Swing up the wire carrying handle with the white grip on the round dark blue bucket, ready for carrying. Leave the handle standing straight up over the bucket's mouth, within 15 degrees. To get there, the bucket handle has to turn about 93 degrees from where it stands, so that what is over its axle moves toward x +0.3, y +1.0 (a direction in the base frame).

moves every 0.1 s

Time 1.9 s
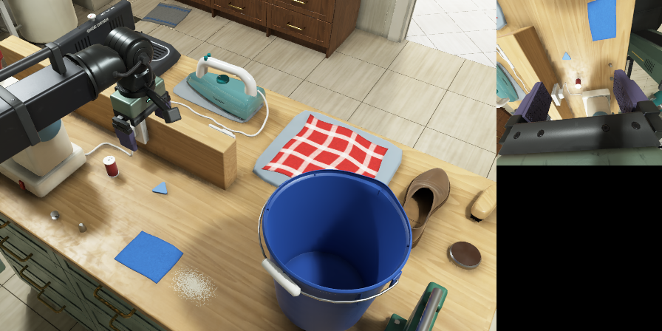C548 R446671425500600500445500417094e429622406

R500500500500500500460
R500500499500500500460
R501500497501500499460
R502500496
R502500496501500499469
hold
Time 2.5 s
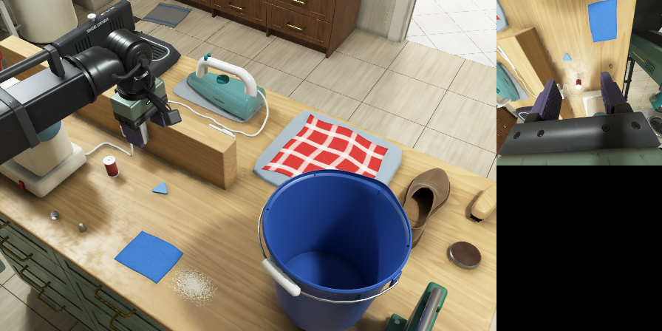C548 R447671423501600501445502417052e429622404

R501500499
hold
hold
R500500499500500500540
R501500498501501500540
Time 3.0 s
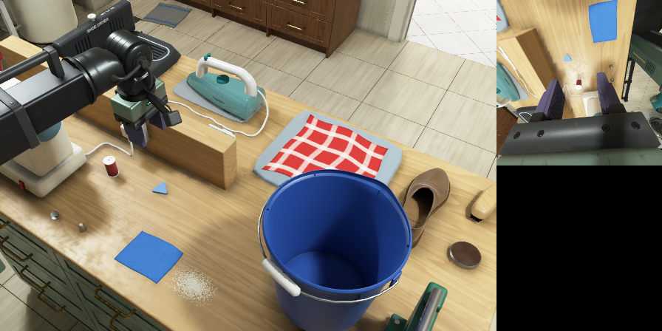C548 R447671423501600502445502417050e429622403

R503500497501501499540
R506500494502501498540
R510500490503501497532
R513499486504501496500
R517499483505501496500
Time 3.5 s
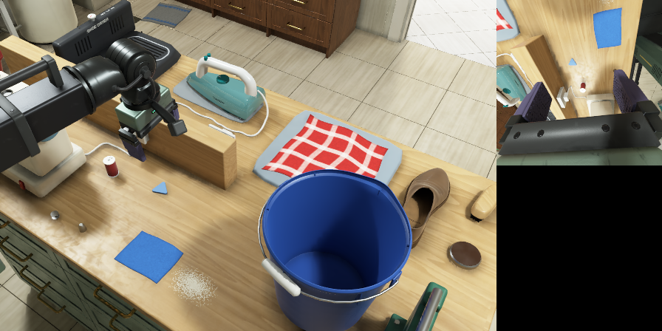C548 R452671417506600507443510418094e431622397

R520498481506502495500
R522498479507503494500
R523497477507503493500
R523496476507502493500
R523496476507502494500
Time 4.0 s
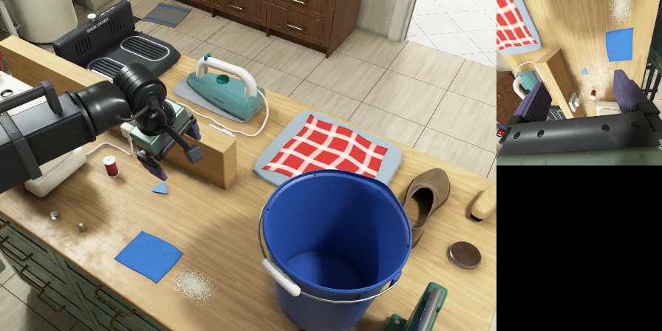C548 R464669405518596520442527423094e435622382

R523495476507503494500
R523495475507503493500
R523494474507503493500
R523494475507503494500
R523493475507502494500
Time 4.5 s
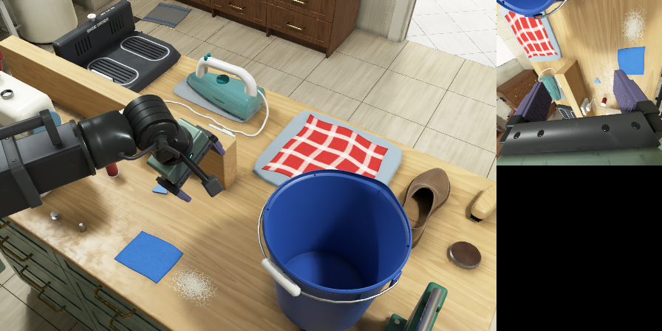C548 R477666391530590532442543431094e440622366

R522492475507502493500
R522492474507503493500
R523492474507503494500
R525491475507503494500
R525491476507503493500
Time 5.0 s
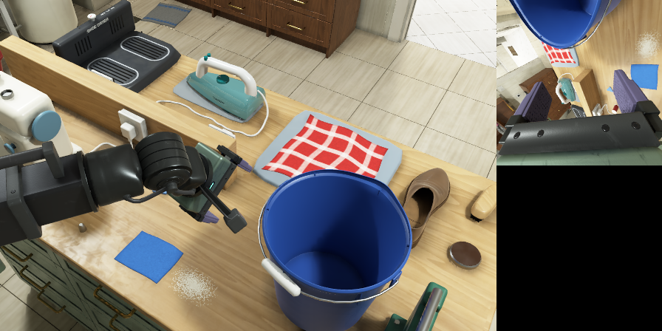C548 R490662377542581542445559441094e445622350

R523490476507503493500
R522490474507503494500
R522489472507503494500
R523489472507502493500
R522489473507502494500
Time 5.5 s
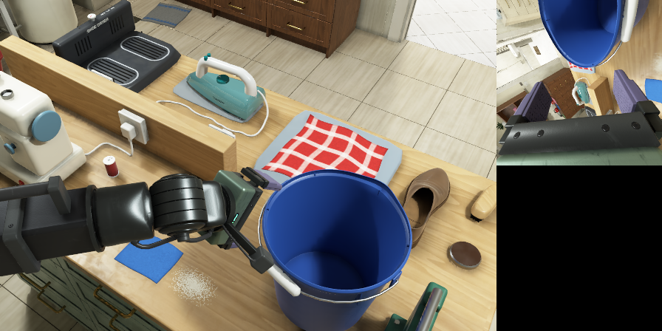C548 R502656362553569550451572452094e451622335

R520489474506503494500
R518490476506503495500
R514492481505502496500
R512494485503501496500
R508495490502501497500
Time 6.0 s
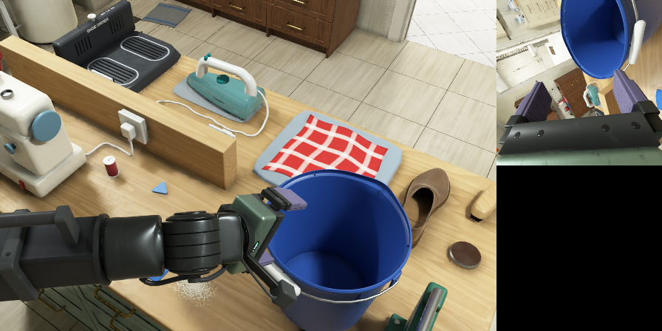C548 R510652351560560553455580460094e456622324

R504497494
hold
hold
R500500500
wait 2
R500503500e500503500
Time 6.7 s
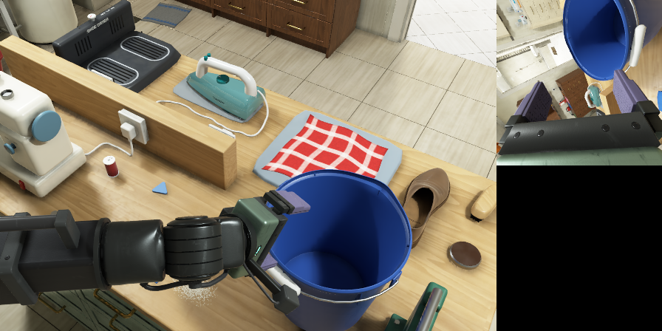C548 R511651350560559554456581461094e456622322

R500509500e500510500
R500516500e500516500
R501522500e501520500
R500527500e502522501
R500528500e501522501
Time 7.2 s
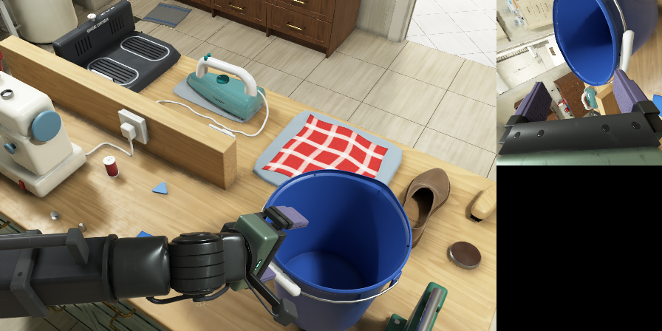C548 R511662350560560553455580460094e457631322

R500525500501500499500e501522501
R500525500e500522500
R500526500e500522500
R500525500e500522500
R500525500e500521500
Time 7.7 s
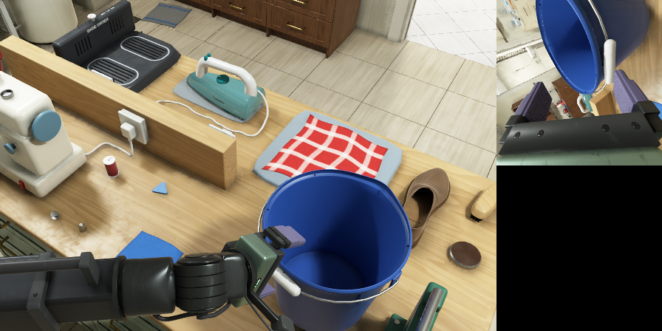C548 R511674350560560553455580460094e457644322

R500526500e500522500
R500525500e500522500
R500524500e500522500
R500522500e499522500
R500518500e499521499
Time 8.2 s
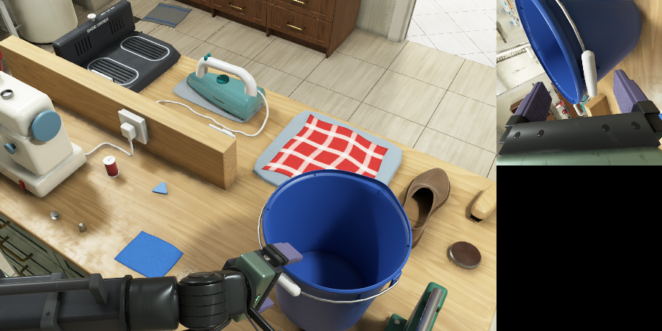C548 R511686350560559553455580461094e457656322

R500511500e499513499
hold
hold
hold
R501500501
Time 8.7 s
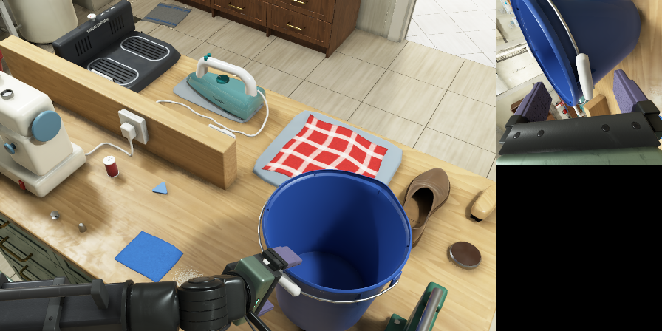C548 R511688350560559554456581461094e456659322

R502500503
R503500504
R503500504
R503500504
R504500504
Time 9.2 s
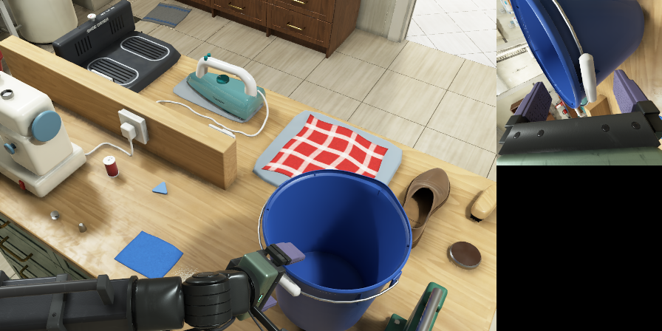C548 R513688352560559554456581461094e458659324

R504500504
R503500504
R503500504
R504500505
R504500505
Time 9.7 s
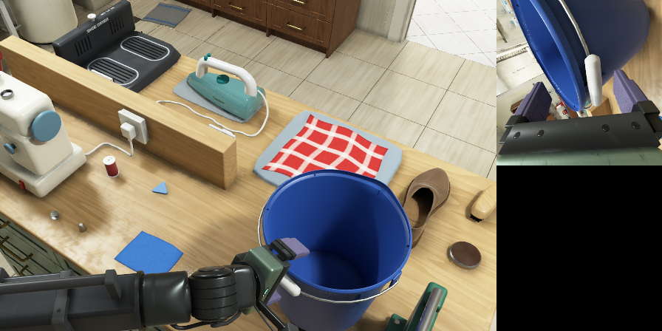C548 R515688355560559554456581461094e460659326

R503500505
R503500505
R503500504
R502499504501501499500
R501499504
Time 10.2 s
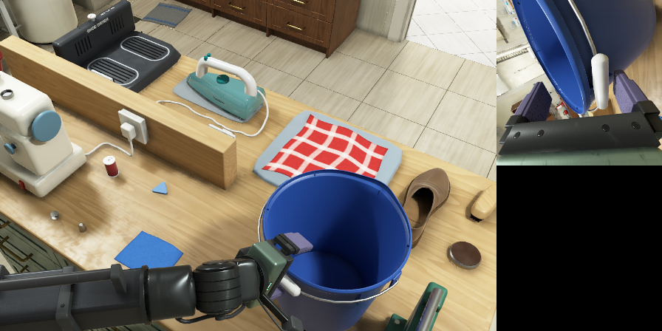C548 R516688357561558553456581462094e461659328

R501499504
R502499503501500499500
hold
R501498500501500499500
R501497500502500498500
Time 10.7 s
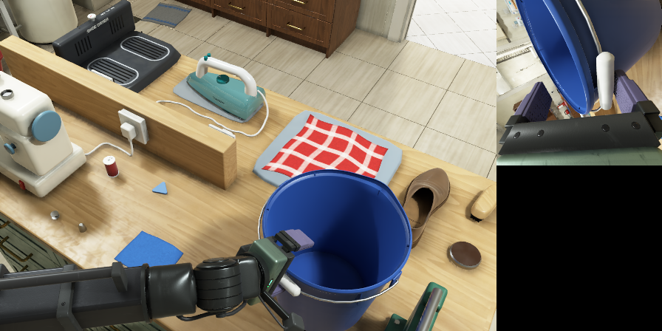C548 R517687358562557554457582463094e462659329

R501497499502500498500
R500496499502500498500
R499495500502500497500
R499494500503500496500
R499494499503500497500
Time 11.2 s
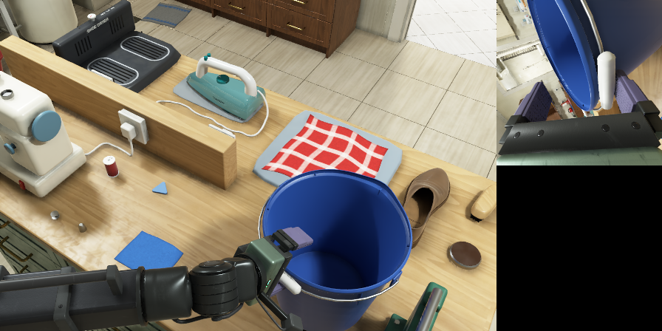C548 R517684358565551557461586467094e460660328

R499494498503500497500
R499493498502500497500
R499493499503500497500
R499493499503500497500
R499494499503500496500
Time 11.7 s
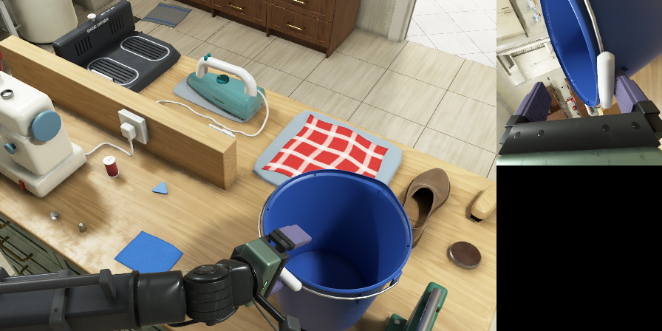C548 R516681357568544559466590471094e458659326

R499494499503500497500
R499494499503500497500
R499494499502500497500
R499494499502500497500
R499493500503500497500
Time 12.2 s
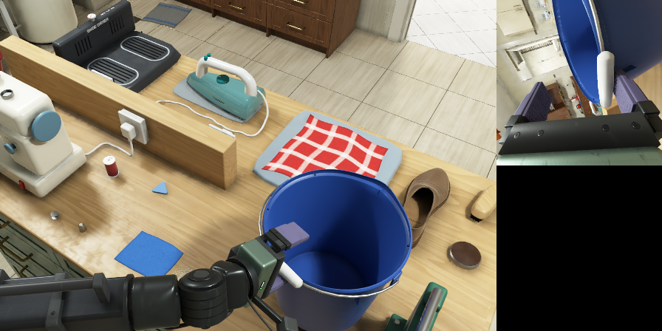C548 R516678356570537561472593476094e456660325

R499493500503500497500
R499493500502500497500
R500493500502500497500
R501494500503500497500
R501494500503500497500
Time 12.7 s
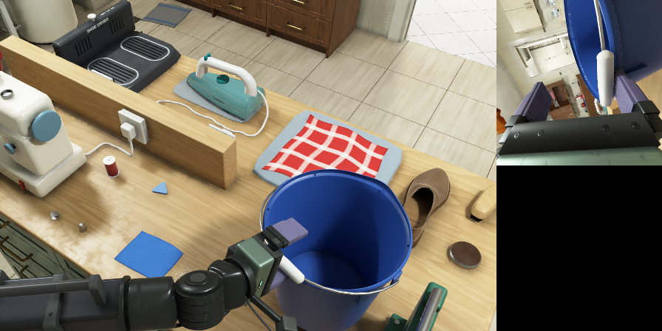C548 R515674356572530563477595480094e455659324

R501493501503500497500
R501493501503500497500
R501493501502500497500
R501493500502500497500
R501493500503500497500
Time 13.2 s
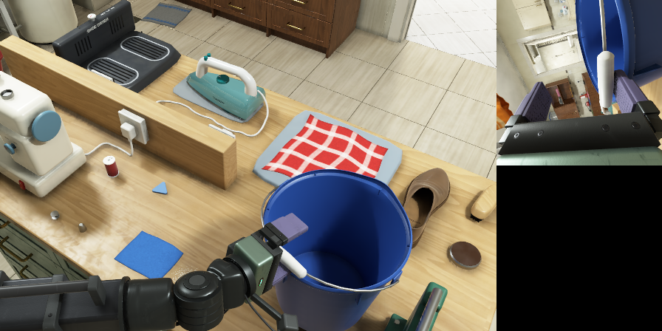C548 R516671357573523564483597485094e455660324

R501493501503500497500
R501493501503500497500
R502493501502500497500
R502493501502500497500
R502494501502500498500
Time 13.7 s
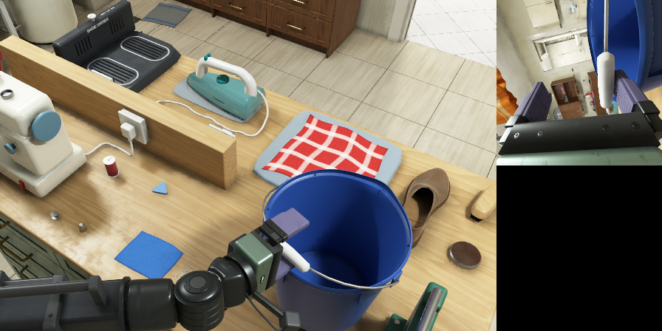C548 R517667357574516565488599490094e455660324

R502494501502500498500
R502493501502500497500
R502494502502500498500
R502495502502500498500
R501496502
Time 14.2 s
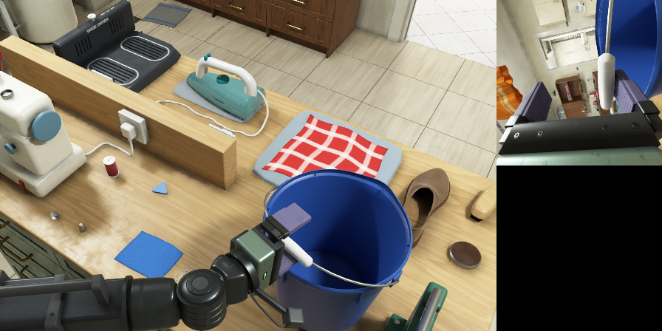C548 R518664358575510565492599493094e456660324

R501497501501500499500
hold
hold
R500499500
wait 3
R500498501501500500500
R501497501501500499500
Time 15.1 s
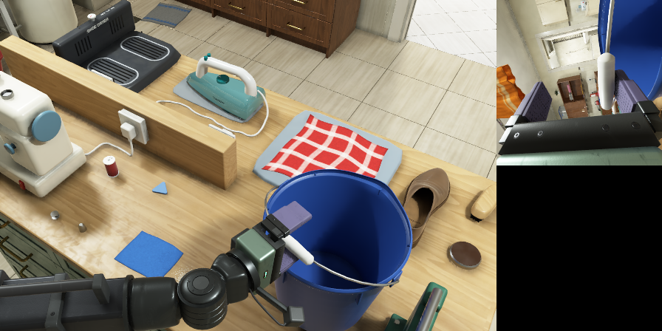C548 R518664359575508566493600495094e456660324

R502497502501500499500
R502496502501500498500
R503494503502500498500
R504493504502500497500
R504492504503500497500
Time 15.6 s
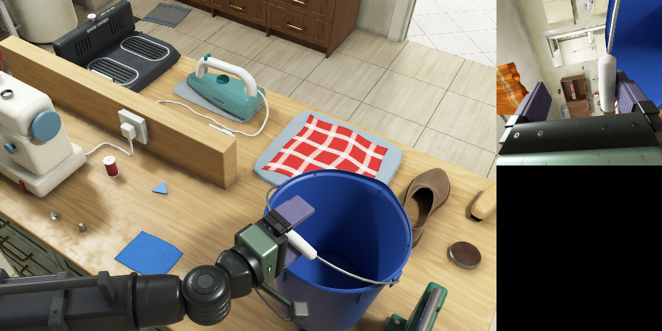C548 R520661360575503566498600498094e458660325

R505492505503500497500
R506492505503500497500
R507492506503500497500
R507491506503500496500
R507491506503500496500
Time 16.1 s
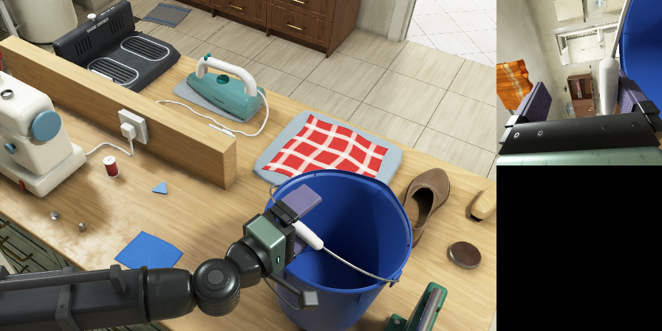C548 R523657363575494566504600504094e461660328

R507491506503500496500
R507491507503500496500
R508492508503500497500
R508492509503500497500
R508491508503500496500
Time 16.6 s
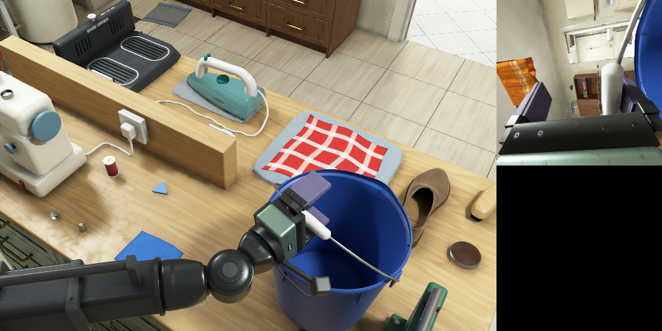C548 R528652367575485565511599510094e466660332

R509491508503500496500
R510492508503500497500
R510492508503500497500
R510491507503500497500
R509492507503500497500
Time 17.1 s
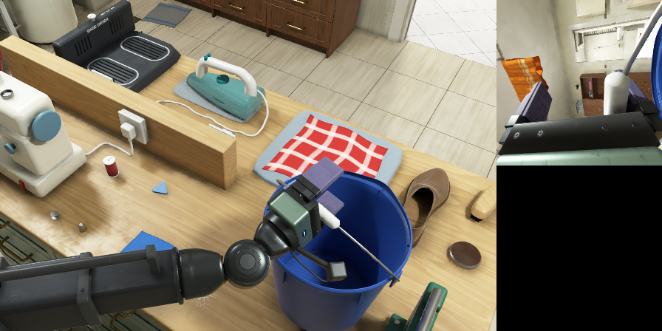C548 R533648371573477564517597515094e472659336

R508493507503500496500
R507494506503500496500
R507494505503500497500
R505494505502500498500
R505495505502500498500
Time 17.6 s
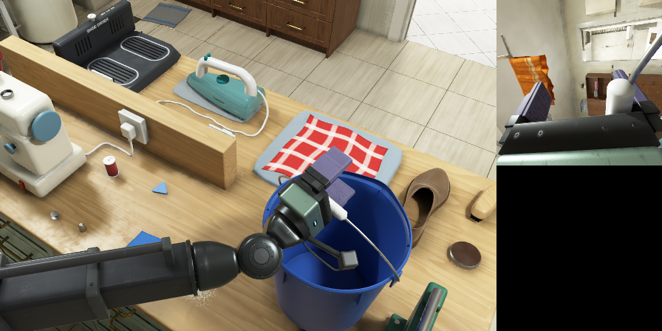C548 R537645375572470563523595520094e477660339

R505496505
R506497505501500499500
R507498506
R508499507
R507499507
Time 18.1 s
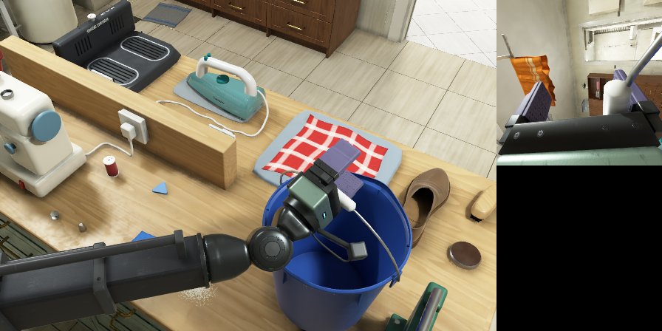C548 R541644378571468562524595521094e481660342

R507499506500500500500
R507500506
R507501506
R507501506
R507501507500500500500
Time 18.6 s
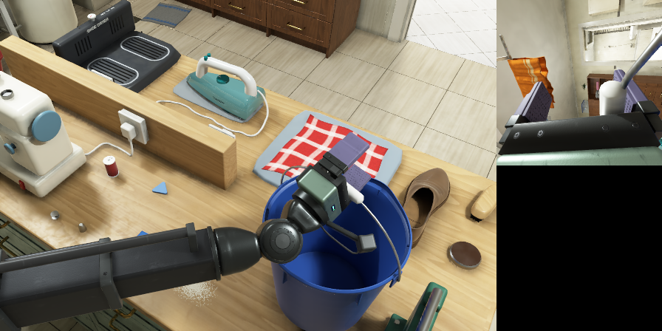C548 R544644381571468562524595521094e485659345

R506501506
R504500504
R503500503
R503500503
R502500502
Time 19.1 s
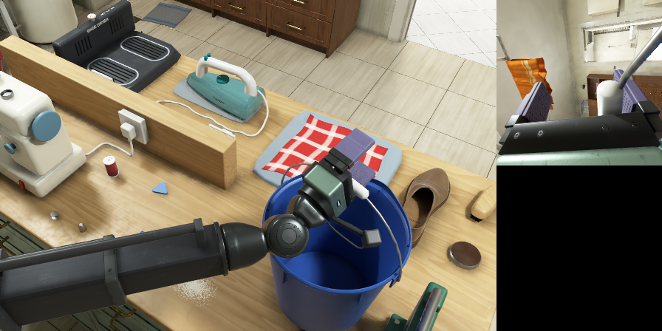C548 R547644383571468562524595521094e487660347

R501500501
hold
hold
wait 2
R500501499499500501500
R500502499
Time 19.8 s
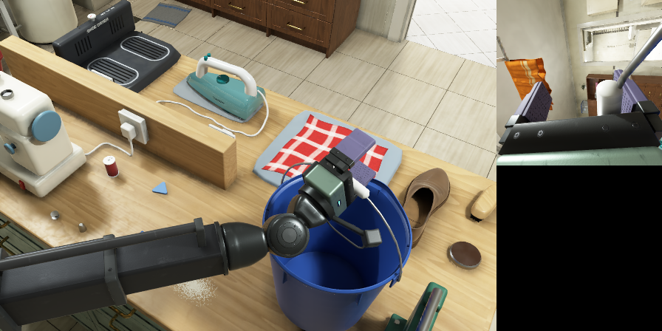C548 R547644383572469563523595521094e487659347

R498504497498500502500
R496506496498500503500
R494507495497500503500
R492509494496500504500
R490511491496500505500
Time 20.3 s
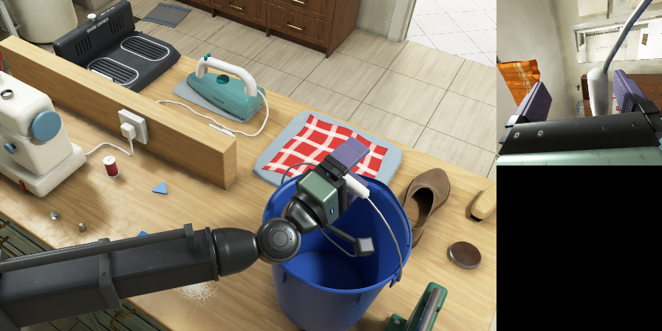C548 R544648381573477564517597515094e484659345

R488511489496500505500
R487512488496500505500
R486512488495500505500
R486511488495500505500
R485509488496500505500
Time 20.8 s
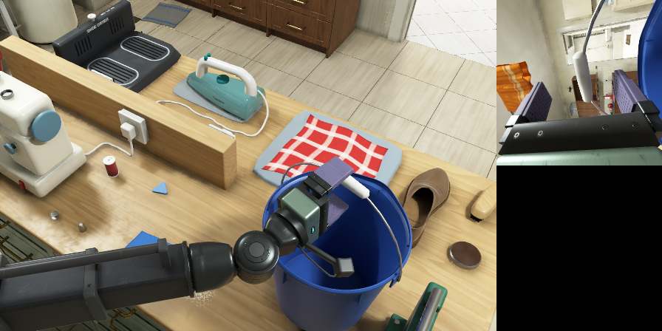C548 R536654374575489565508599507094e476659338

R484509486497500504500
R484509485497500503500
R485508485497500503500
R485506486497500503500
R484504486498500502500
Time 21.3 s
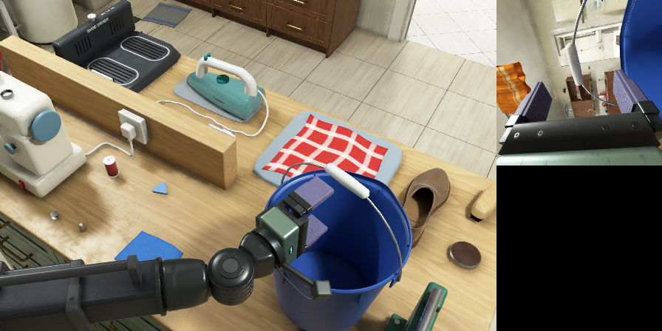C548 R527658366575497566502600502094e466659331

R484504486499500502500
R485504487499500502500
R485502488
R485501488499500501500
R486501489
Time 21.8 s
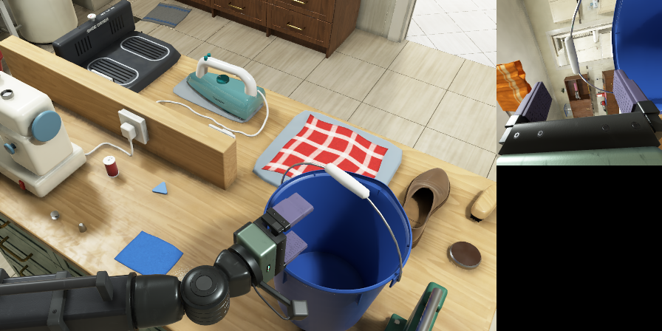C548 R518659359576499566500600501094e457660325

R488501490
R490501491
R492500492
R494500494
R496500496
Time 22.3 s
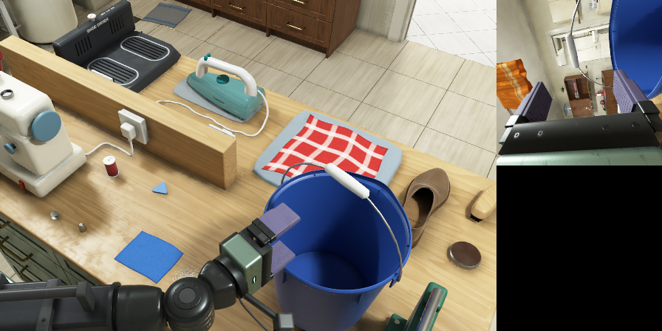C548 R514659355576500566500600501094e452660321

R498500498
R499500499
hold
hold
hold
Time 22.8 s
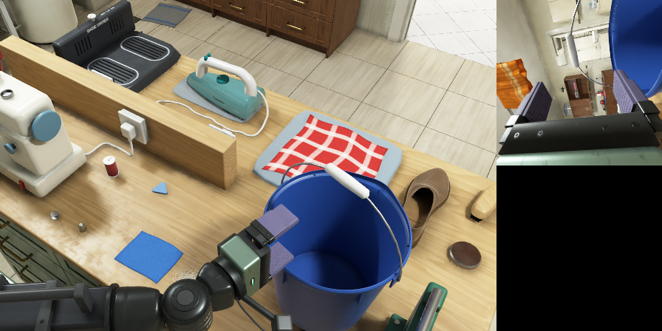C548 R513659354575500566500600501094e451660321

hold
hold
hold
hold
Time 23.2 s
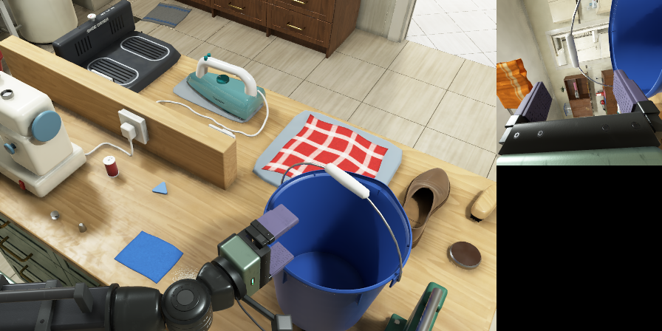C548 R513659354575500566500600501094e451660321

hold
hold
hold
hold
hold
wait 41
done
